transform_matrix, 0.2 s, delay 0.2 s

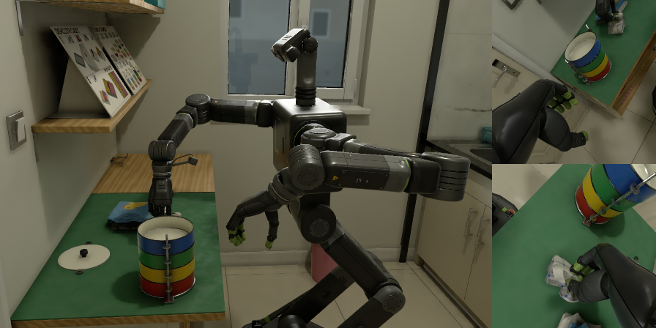R 447 -47 87, -1 -37 -93, 5 93 -37, 0, tips 16 45 122, 21 57 125, 4 53 124, -12 50 121, -28 52 109. L 227 435 245, 1 -1 -100, -87 50 -1, 50, tips 15 -15 125, 21 -79 126, 4 -80 125, -13 -79 122, -27 -82 109. Base. Camera 371 1274 700, -13 -94 -31, -99 13 3
right matrix: -0.999 0.049 -0.015 0.447 0.051 0.928 -0.368 -0.047 -0.004 -0.368 -0.930 0.087; gripper: 0.000; thumb: 0.016 0.045 0.122; index: 0.021 0.057 0.125; middle: 0.004 0.053 0.124; ring: -0.012 0.050 0.121; little: -0.028 0.052 0.109
left matrix: -0.498 -0.867 0.007 0.227 -0.867 0.498 -0.005 0.435 0.001 -0.009 -1.000 0.245; gripper: 0.050; thumb: 0.015 -0.015 0.125; index: 0.021 -0.079 0.126; middle: 0.004 -0.080 0.125; ring: -0.013 -0.079 0.122; little: -0.027 -0.082 0.109
base: 0.000 0.000 0.000

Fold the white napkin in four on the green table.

right matrix: -0.999 0.048 -0.018 0.446 0.050 0.849 -0.526 -0.040 -0.010 -0.526 -0.850 0.076; gripper: 0.001; thumb: 0.019 0.067 0.111; index: 0.020 0.040 0.118; middle: 0.005 0.048 0.122; ring: -0.012 0.049 0.121
left matrix: -0.498 -0.867 0.007 0.226 -0.867 0.498 -0.005 0.435 0.001 -0.008 -1.000 0.245; middle: 0.004 -0.079 0.125; ring: -0.013 -0.080 0.122; little: -0.027 -0.081 0.109
